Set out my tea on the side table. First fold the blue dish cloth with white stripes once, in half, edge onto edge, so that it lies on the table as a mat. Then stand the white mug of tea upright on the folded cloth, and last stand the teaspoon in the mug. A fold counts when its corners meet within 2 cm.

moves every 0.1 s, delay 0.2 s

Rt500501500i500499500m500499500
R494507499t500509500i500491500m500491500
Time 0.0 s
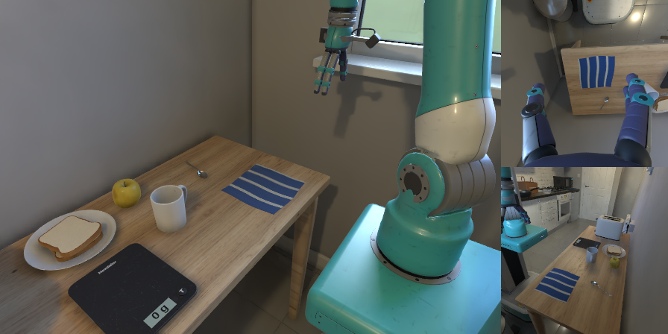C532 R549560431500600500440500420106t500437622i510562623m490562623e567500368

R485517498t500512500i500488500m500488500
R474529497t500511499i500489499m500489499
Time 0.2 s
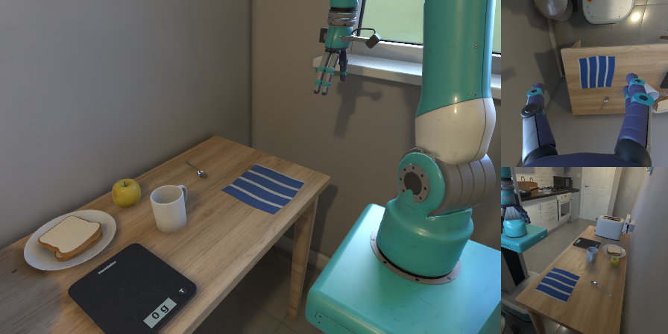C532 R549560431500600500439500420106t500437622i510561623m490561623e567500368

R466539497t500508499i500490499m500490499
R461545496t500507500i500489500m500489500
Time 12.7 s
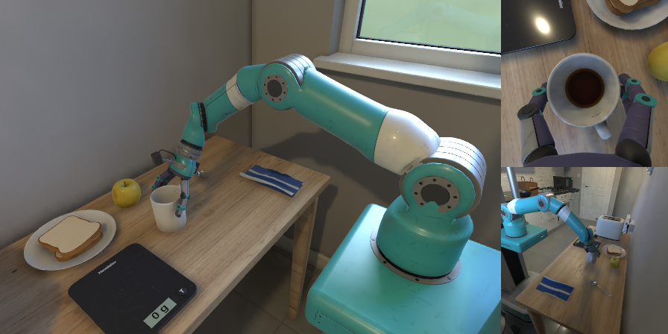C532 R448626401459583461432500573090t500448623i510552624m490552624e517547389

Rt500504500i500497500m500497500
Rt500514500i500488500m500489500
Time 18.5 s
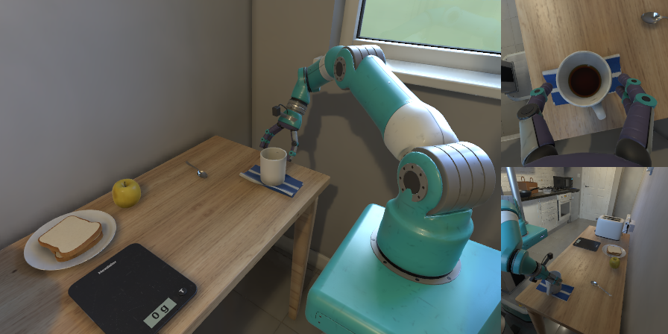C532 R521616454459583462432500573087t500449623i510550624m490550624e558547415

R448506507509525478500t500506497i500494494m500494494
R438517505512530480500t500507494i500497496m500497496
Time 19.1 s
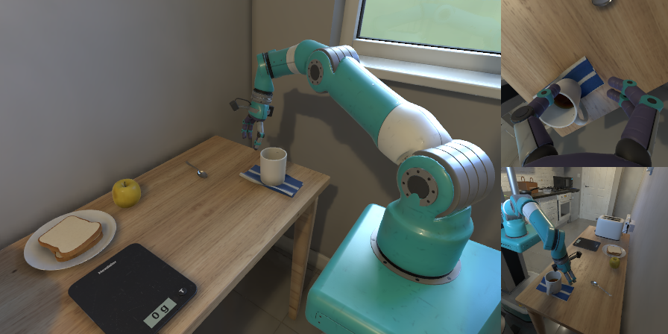C532 R497615460479597491472503596062t500460619i510536616m490537617e540546408

R448519503514525511500t500510496i500494499m500494499
R463514502510517511500t500498498i500502500m500503500
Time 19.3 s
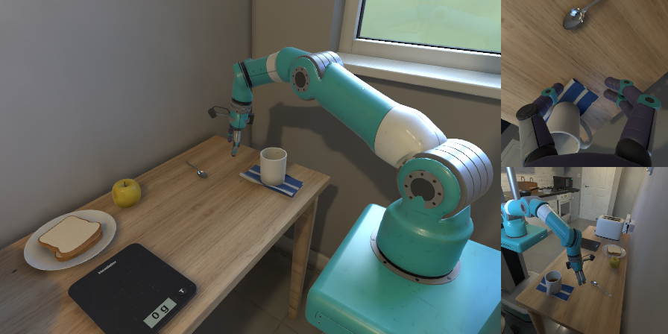C532 R483620461480598508496491599052t500465620i510532616m490532616e532549404

R479508502506510508500t500495497i500505500m500505500
R490504501503505504500
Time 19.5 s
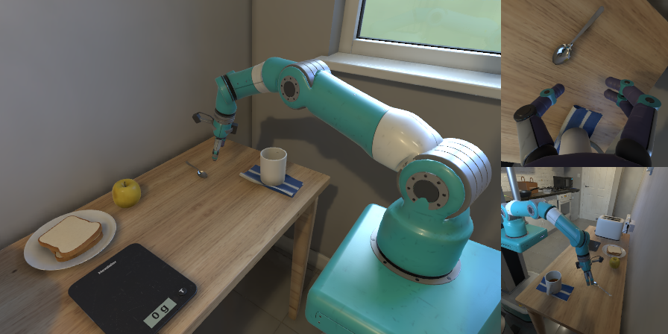C532 R472624462476595522516481597050t500468618i510532616m490532616e526552401

R496502501
R499501500501500501500
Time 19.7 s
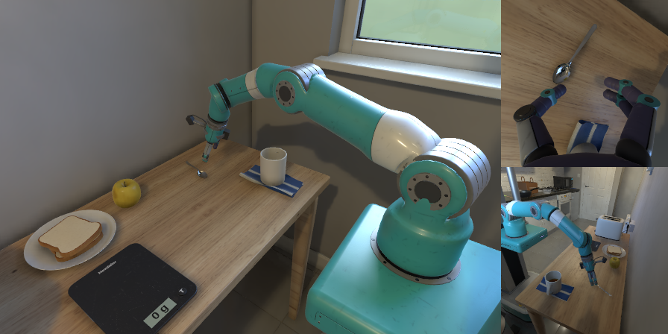C532 R467626462473592529524478594053t500466616i510533616m490533616e524553400

hold
hold
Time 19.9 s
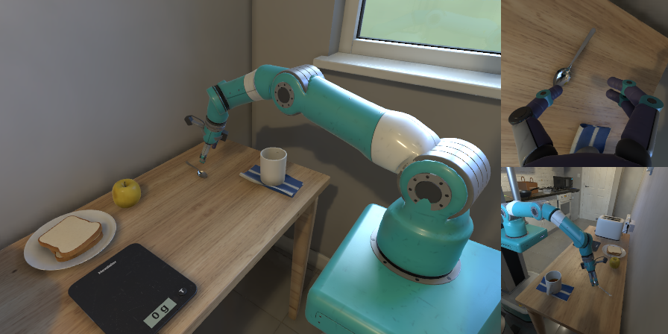C532 R466626462472591530526477594058t500463615i510536616m490536616e524554399

R499506502
R498513503
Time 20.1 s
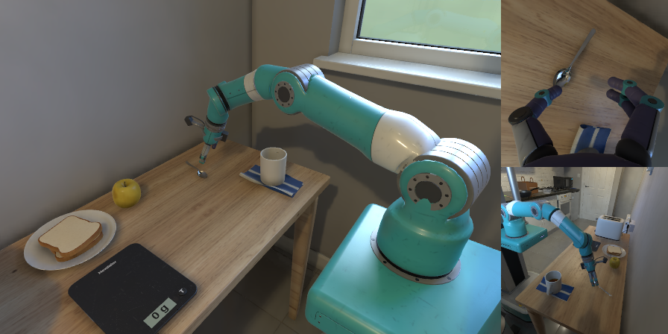C532 R466626462472591530526477594059t500463615i510536616m490536616e524553399

R498517503
R498517503
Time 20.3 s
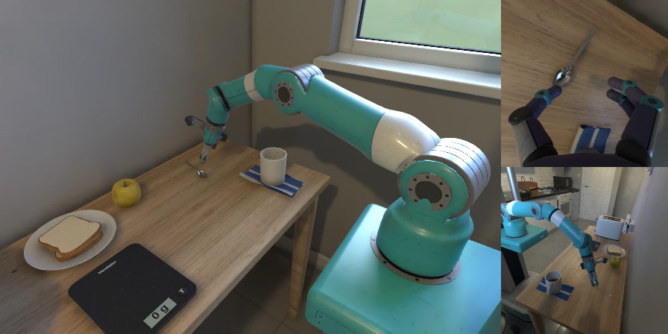C532 R466627462472591530526477594059t500462615i510536616m490536616e524554399

R498517503
R498517503
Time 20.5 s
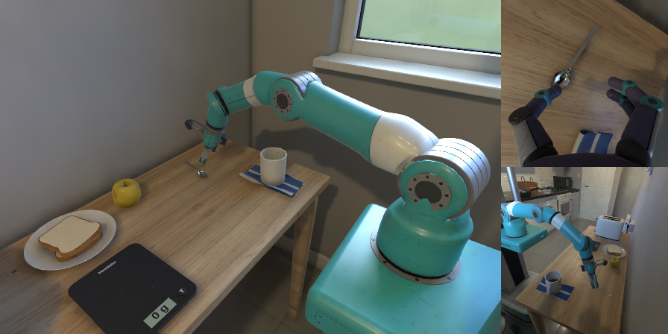C532 R465630463472591530526477594060t500462615i510536616m490536616e523558400

R498517503
R499515502
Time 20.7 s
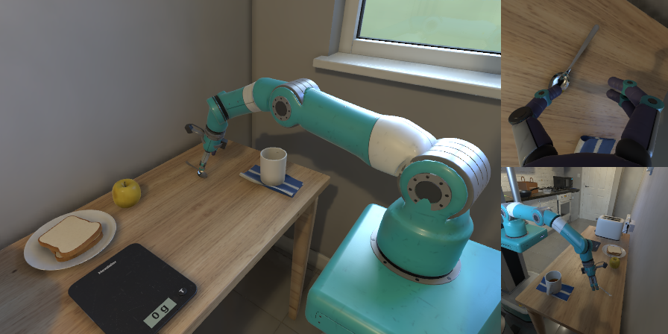C532 R465634464472591530526477594060t500462615i510536616m490536616e523562400

R506509494500500498500
R515504485499500496500
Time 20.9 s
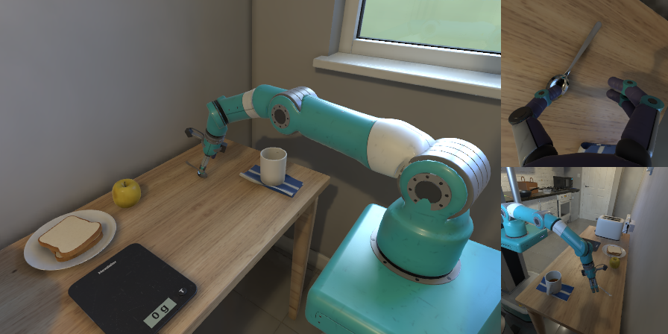C532 R464637464472591530526477594060t500462615i510536616m490536616e523566401

R520502479499500495500
R521501477499500495500t500497501
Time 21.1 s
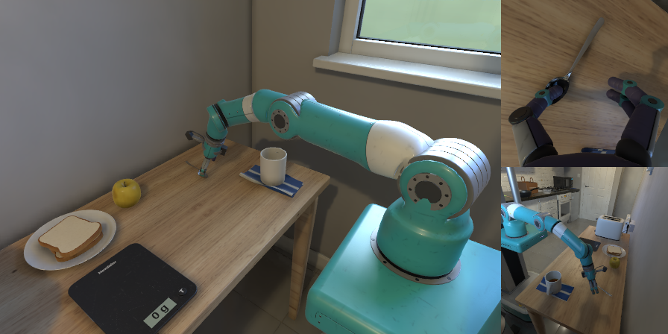C532 R465639464473591530526477594058t500464615i510536616m490536616e523566401

R521501477499500495500t500496501
R522501477499500494500t500495501
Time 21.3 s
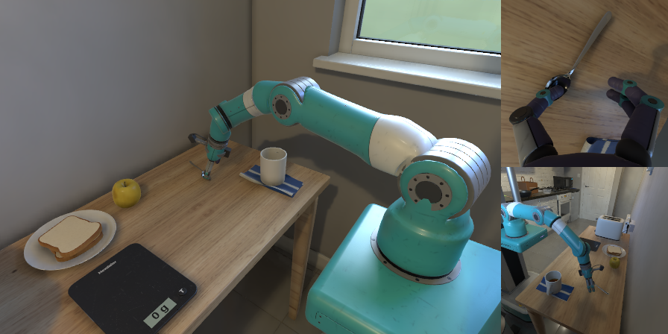C532 R469639460475592530525476594057t500465614i510536616m490536616e523558400

R522501477499500494500
R522502477499500494500t500495501
